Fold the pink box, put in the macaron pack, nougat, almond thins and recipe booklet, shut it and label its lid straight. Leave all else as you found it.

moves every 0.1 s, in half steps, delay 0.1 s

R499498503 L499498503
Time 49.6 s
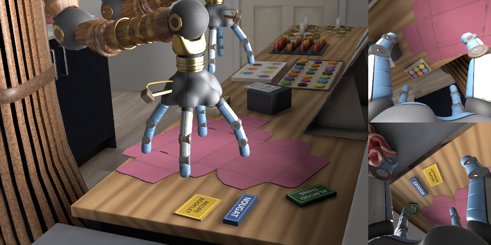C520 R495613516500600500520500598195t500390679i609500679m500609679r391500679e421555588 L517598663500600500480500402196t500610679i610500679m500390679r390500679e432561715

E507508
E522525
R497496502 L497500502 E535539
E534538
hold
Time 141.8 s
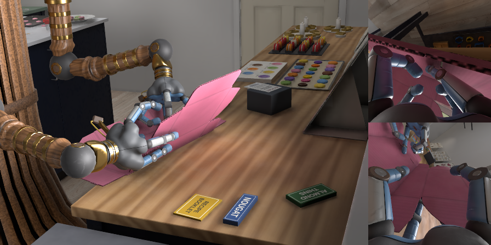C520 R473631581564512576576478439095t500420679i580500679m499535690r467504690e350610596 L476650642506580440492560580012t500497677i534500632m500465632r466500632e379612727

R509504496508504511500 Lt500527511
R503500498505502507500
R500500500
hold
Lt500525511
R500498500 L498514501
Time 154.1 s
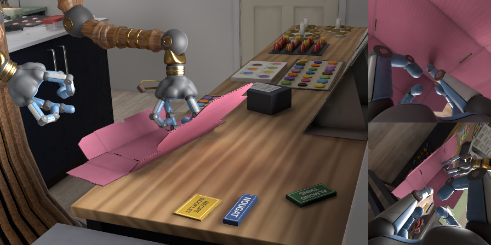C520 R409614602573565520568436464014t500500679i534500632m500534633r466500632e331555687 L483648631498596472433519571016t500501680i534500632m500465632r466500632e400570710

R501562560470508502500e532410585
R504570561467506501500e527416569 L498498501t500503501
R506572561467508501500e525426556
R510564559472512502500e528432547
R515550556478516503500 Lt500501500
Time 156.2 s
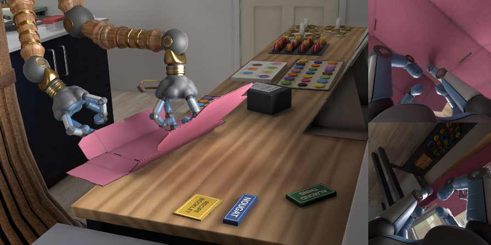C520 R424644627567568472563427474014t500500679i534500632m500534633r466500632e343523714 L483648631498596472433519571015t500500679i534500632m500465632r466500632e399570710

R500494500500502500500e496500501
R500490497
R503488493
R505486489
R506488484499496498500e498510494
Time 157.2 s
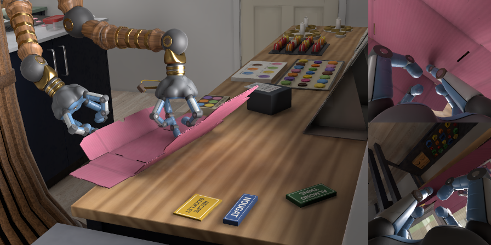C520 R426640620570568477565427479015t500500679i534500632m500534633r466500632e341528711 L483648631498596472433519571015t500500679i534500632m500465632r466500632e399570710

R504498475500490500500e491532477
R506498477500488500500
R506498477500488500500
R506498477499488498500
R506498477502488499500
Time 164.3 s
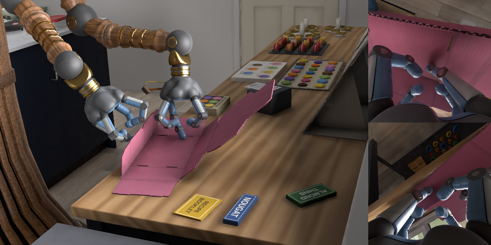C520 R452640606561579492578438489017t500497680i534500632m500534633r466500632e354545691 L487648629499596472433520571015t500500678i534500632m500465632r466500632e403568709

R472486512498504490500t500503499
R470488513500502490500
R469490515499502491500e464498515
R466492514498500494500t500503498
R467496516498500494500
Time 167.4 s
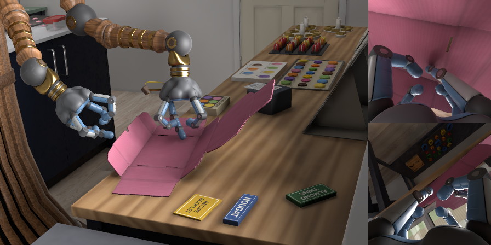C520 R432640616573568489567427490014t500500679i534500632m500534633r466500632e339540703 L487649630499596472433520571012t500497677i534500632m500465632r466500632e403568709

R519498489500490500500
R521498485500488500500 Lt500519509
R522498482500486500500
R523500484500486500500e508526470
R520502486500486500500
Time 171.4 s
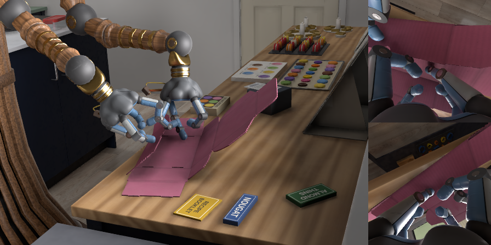C520 R464641605563577504577437507010t500504677i534500632m500534633r466500632e355555677 L487649630500596471433521571011t500496676i535500632m500465632r466500632e403568708

R497504502t500485507 Lt500527512
R491498504502500499500t500484508 Lt500528512
R483492504502500496500
R476488504501498494500 Lt500528512
R471488503500500493500t500494502 L490526502
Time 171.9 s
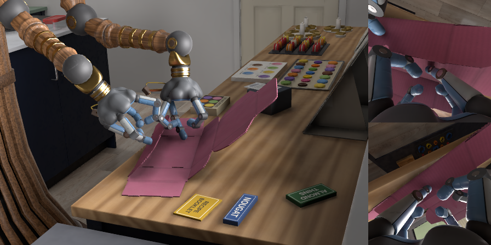C520 R462640606564576505576435506022t500492683i534500632m500534633r466500632e353555679 L487649630500596471433521571012t500497676i535500632m500465632r466500632e403568708

R467492506501500492500e473500517
R463494506503500493500t500499500
R460496509501500494500t500504498
R460500509500500493500t500509496e469498515
R462502509501498494500t500511495
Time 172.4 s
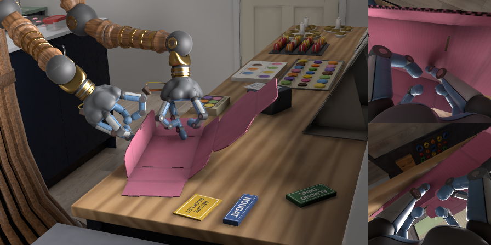C520 R453637608569572505572431506026t500488684i534500632m500534633r466500632e344555683 L488649629500596471433521571012t500497677i535500632m500465632r466500632e403568708

R467506509501498494500t500509496
R471510508501500494500
R476512504e490498507
R484510501
R491506501 Lt500528512
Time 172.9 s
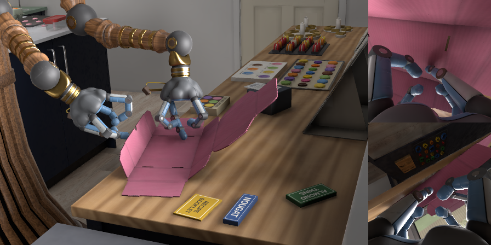C520 R444639610573568506568427506014t500500679i534500632m500534633r466500632e338554686 L488649629500596471433521571012t500497677i535500632m500465632r466500632e403568708

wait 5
R500500500
Lt500529512
hold
R500500500
hold
R499500498
R495500486500496500500
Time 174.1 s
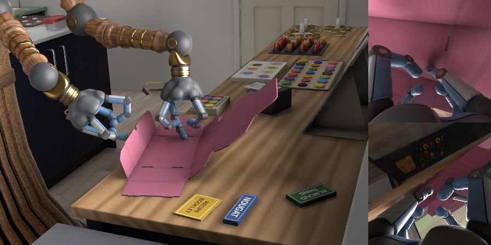C520 R443639611573569506568427506014t500500679i534500632m500534633r466500632e337554687 L488649629500596471433521571013t500497677i535500632m500465632r466500632e403568708

R492498471500490500500 Lt500530512
R488498455500482503500e495538445
R487500443498478504500
R490500436498476504500 Lt500527512
R490496434499474506500e494548401 Lt500527512
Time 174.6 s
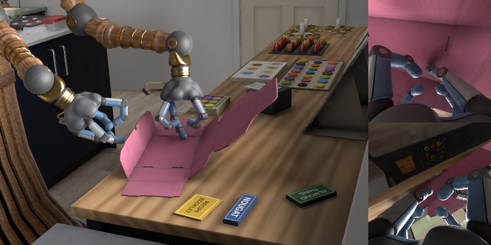C520 R441639602570570513569429515014t500500679i534500632m500534633r466500632e336562675 L488649629500596471433521571013t500498677i535500632m500465632r466500632e403568708

R487498433501474504500 Lt500526512
R489500432501474504500
R495500430498474504500
R501500431498474504500e485528371 Lt500528511
R505502441500478503500
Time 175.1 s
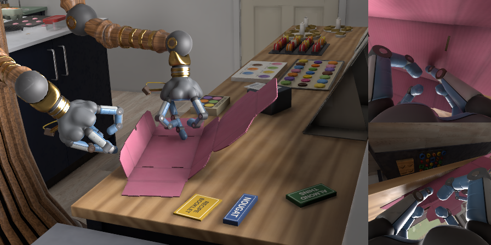C520 R439639584561574528566433533014t500500679i534500632m500534633r466500632e332574645 L488649629500596471433521571012t500497677i535500632m500465632r466500632e403568708

R506506449500482503500 Lt500528512
R507506458500486503500
R506504467500488503500 Lt500526512
R506500477500490500500 Lt500523511
R505498489
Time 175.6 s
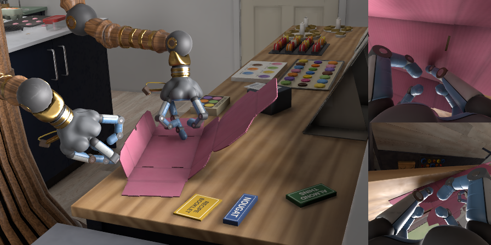C520 R440641570552577538563436544014t500500679i534500632m500534633r466500632e325576612 L488649629500596472433521571013t500498677i535500632m500465632r466500632e403568709

Lt500523511
Lt500525511
hold
Lt500527511
hold
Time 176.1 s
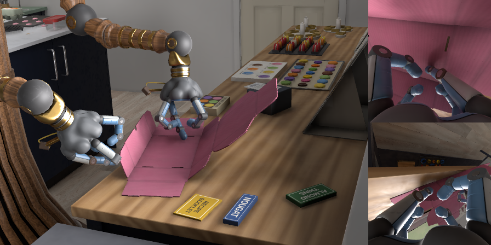C520 R441641569552576539561435546014t500500679i534500632m500534633r466500632e324576607 L487649630500596472433521571012t500496676i535500632m500465632r466500632e403568709

R506498501 Lt500525511
R511494502 Lt500523511
R518490502
R524488500 Lt500522511
R530490498e498492448 Lt500521511
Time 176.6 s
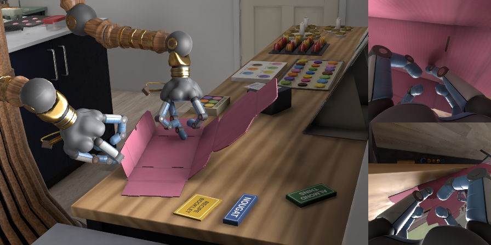C520 R443639569552576539561435546014t500500679i534500632m500534633r466500632e323576604 L487649629500596472433521571013t500497676i535500632m500465632r466500632e403568708

R532490497 Lt500520511
R530490501 Lt500519510
R533490509 Lt500521510
R532490514 Lt500522510
R530490518t500502499 Lt500523511
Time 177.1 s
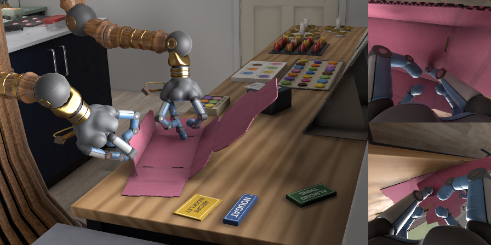C520 R452637569551577539561436546016t500498680i534500632m500534633r466500632e325573592 L487649630500596472433521571011t500495676i535500632m500465632r466500632e403568709

R525490522 Lt500521511
R521492527t500503498 Lt500520510
R518494529t500504498 Lt500522511
R515496531t500504498 Lt500523510
R510496535 Lt500524511
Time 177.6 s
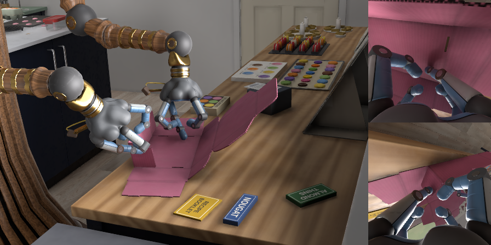C520 R459635575552576539561436546015t500499679i534500632m500534633r466500632e327572590 L487649630500596472433521571010t500495676i535500632m500465632r466500632e403568709

R506498537 Lt500525511
R502500535e497504519 Lt500522511
R499500533 Lt500523511
R495502528
R495504518
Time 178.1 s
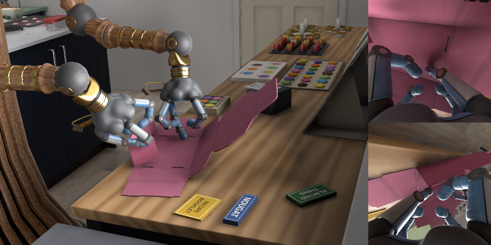C520 R460634584552576539561435545013t500501678i534500632m500534633r466500632e327574596 L487649630500596472433521571011t500496676i535500632m500465632r466500632e403568709

R498502511 Lt500522511
Rt500499500 Lt500521511
hold
Rt500498501 Lt500524511
Lt500523510
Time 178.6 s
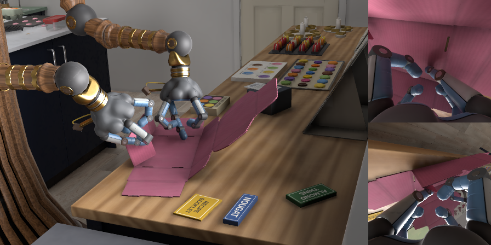C520 R460635586552576539561435546012t500502678i534500632m500534633r466500632e327575599 L487649630500596472433521571010t500495676i535500632m500465632r466500632e403568709

Rt500498501
Lt500525511
Lt500526512
Lt500525512
Rt500499501 Lt500526512
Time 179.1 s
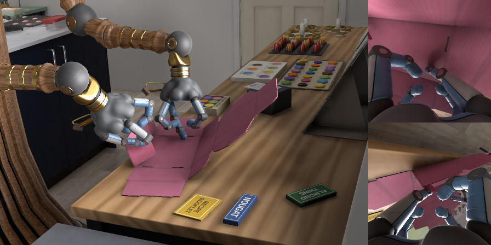C520 R460635586552576539561435546014t500500678i534500632m500534633r466500632e327575599 L487649630500596472433521571011t500496676i535500632m500465632r466500632e403568709

R501500492
R503502481 Lt500527511
R503500469498502501500 Lt500528512
R500500461
R489500456 Lt500526512
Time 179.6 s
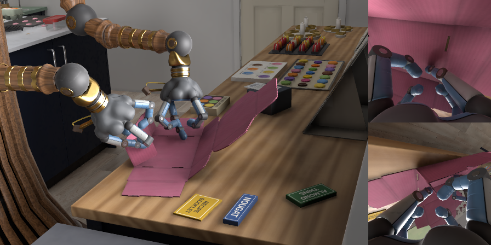C520 R460635582552577538562436545015t500500679i534500632m500534633r466500632e327574595 L487649629500596472433521571012t500497676i535500632m500465632r466500632e403568709

R477502457
R478502454e492494474 Lt500527511
R485500454t500501500
R494492453 Lt500528512
R501482456 L491524504t500528513
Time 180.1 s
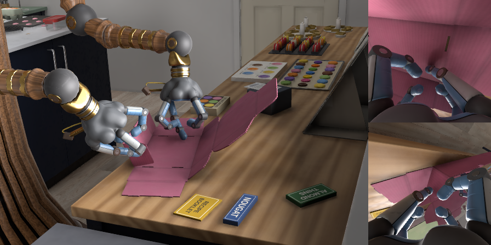C520 R456636569552577538562436545015t500499679i534500632m500534633r466500632e326572588 L487649629500596472433521571012t500497676i535500632m500465632r466500632e403568709

R507474458t500499500
R511470463 Lt500526511
R512474472t500499500
R509478481t500500499
R505486489500500500500 Lt500522511
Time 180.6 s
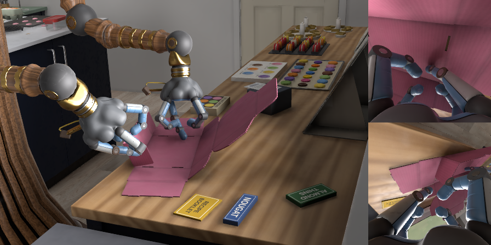C520 R458629558552577538562436545015t500499679i534500632m500534633r466500632e328568578 L488649629500596472433521571013t500498676i535500632m500465632r466500632e403568709

Lt500521511
Lt500521510
Lt500524511
hold
Lt500525511
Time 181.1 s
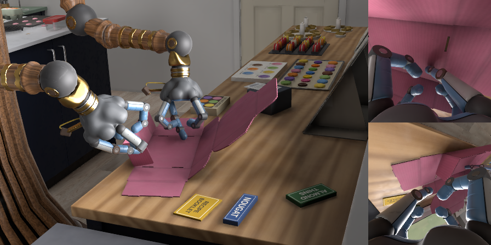C520 R459628557552577538562436545015t500500678i534500632m500534633r466500632e329567576 L487649630500596472433521571011t500496676i535500632m500465632r466500632e403568709

R500500503 Lt500526511
hold
Lt500523511
Lt500521511
Lt500520510
Lt500523511
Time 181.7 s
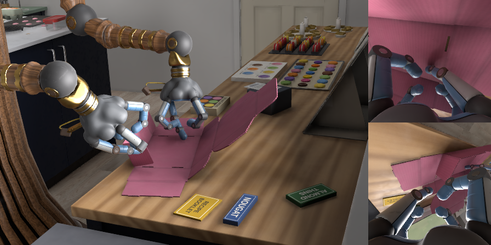C520 R458628557552577538562436545015t500500678i534500632m500534633r466500632e329567576 L487649629500596472433521571012t500496676i535500632m500465632r466500632e403568709

R498500504 L488524504t500525511
R496500505 L486524505t500526511 B502500500
R492498506 L480524507t500527511 B504500500
R487498506 L477524509t500527512 B507500500
R482500510 L471522511t500523512 B509500500
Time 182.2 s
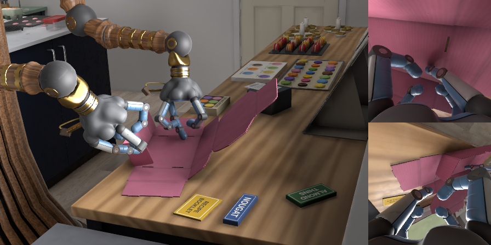C520 R458628557552577538562436545015t500500678i534500632m500534633r466500632e329568577 L487649630500596472433521571011t500496675i535500632m500465632r466500632e403569709

R479500512 L468522513t500522511 B511500500
R476500512 L466524514t500526511 B513500500
R474498511 L463524514t500526511 B514500500
R475500513 L463524514t500526512 B514500500
R473500514 L461524515t500522511 B515500500
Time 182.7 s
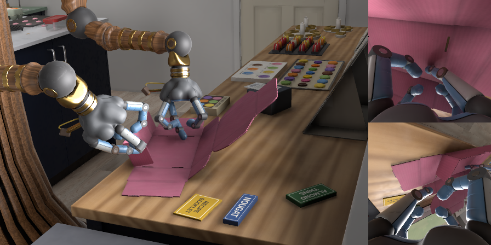C520 R458628557552577538562436545015t500500678i534500632m500534633r466500632e331571582 L487649630500596472433521571012t500497676i535500632m500465632r466500632e403571710

R471498515e488508525 L460524516t500522511 B515500500
R473500514 L461524515 B514500500
R476500512 L466522514 B513500500
R478500513 L468522513t500522511 B512500500
R480498509 L469522512 B511500500
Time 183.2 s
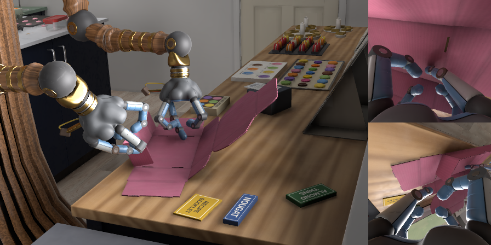C520 R458628557552577538562436545015t500500678i534500632m500534633r466500632e335574590 L487649630500596472433521571011t500496675i535500632m500465632r466500632e403573711

R484500509 L472522509 B509500500
R489500508 L479522508t500522511 B507500500
R492498506 L483522507 B504500500
L488522504t500521511
R498500501
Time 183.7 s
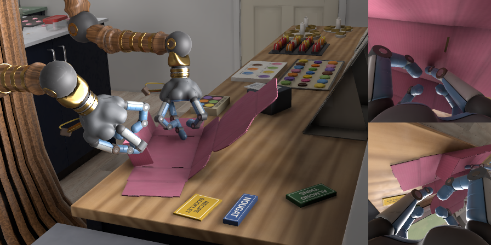C520 R458628557552577538562436545015t500500678i534500632m500534633r466500632e340576595 L487649630500596472433521571010t500495675i535500632m500465632r466500632e403575711

Lt500522511
L491524501t500523511
Lt500524511
Lt500526512
Lt500526512
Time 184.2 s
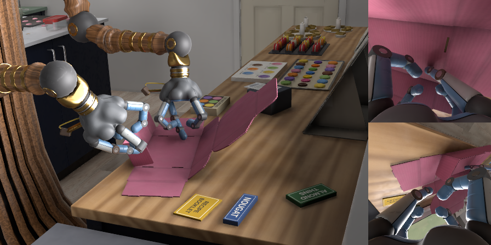C520 R458628557552577538562436545015t500500678i534500632m500534633r466500632e340576595 L487649630500596471433521571010t500495676i535500632m500465632r466500632e403574711

Lt500527512
Lt500528512
L490526502t500528512
Lt500526512
hold
Re499506496 L490524502t500525512e502506499
Re499512496 Lt500524512e502512499
Re499518496 Lt500523512e502518499
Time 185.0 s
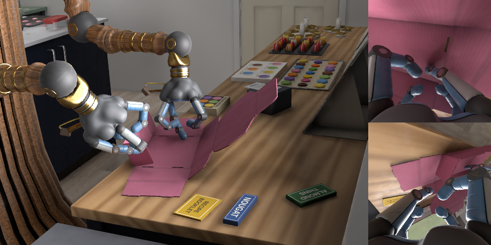C520 R458628557552577538562436545015t500500678i534500632m500534633r466500632e340576595 L487649630500596471433521571011t500496675i535500632m500465632r466500632e403575711

R500496503e498520494 L490522502e502522499
Re499524491 Le502526499
Re499528491 Lt500525511e503530498
Re499532488 Lt500526512e503534498
Re497534485 Lt500528512e503536498
